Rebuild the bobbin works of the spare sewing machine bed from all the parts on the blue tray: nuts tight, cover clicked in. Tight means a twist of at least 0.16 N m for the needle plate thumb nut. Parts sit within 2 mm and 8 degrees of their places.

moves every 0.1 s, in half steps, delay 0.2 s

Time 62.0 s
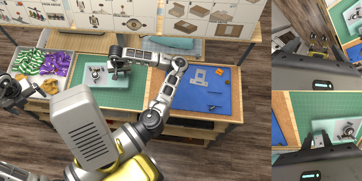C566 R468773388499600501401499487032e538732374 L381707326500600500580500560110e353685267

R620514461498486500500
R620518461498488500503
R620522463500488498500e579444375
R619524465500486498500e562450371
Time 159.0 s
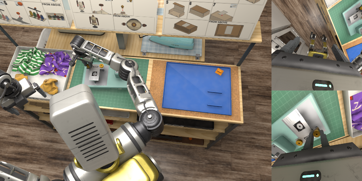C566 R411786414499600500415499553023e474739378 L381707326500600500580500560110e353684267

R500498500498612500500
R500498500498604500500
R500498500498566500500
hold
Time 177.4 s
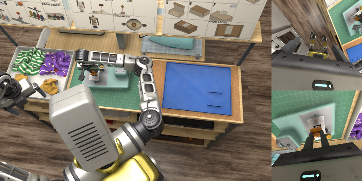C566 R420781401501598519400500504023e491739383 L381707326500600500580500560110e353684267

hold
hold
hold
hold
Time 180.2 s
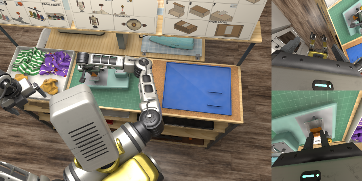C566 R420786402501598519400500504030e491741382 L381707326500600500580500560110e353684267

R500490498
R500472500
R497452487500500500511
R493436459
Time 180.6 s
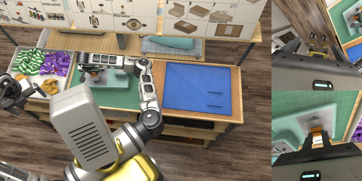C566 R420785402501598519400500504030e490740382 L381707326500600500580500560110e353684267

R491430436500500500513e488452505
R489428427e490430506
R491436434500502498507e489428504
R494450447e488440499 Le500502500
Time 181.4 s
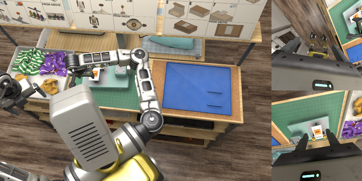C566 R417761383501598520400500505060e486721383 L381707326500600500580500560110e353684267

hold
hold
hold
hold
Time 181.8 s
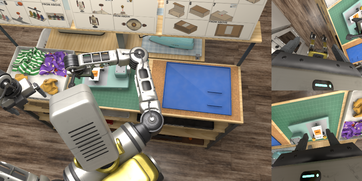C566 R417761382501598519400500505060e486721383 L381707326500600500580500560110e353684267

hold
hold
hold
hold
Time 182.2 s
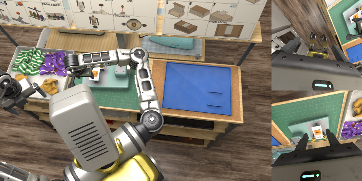C566 R417761382501598519400500505060e486721383 L381707326500600500580500560110e353684267

hold
hold
hold
hold
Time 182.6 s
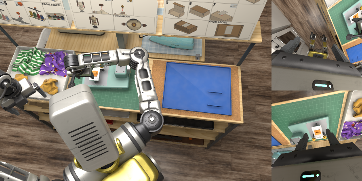C566 R417761383501598519400500505060e486721383 L381707326500600500580500560110e353684267

done
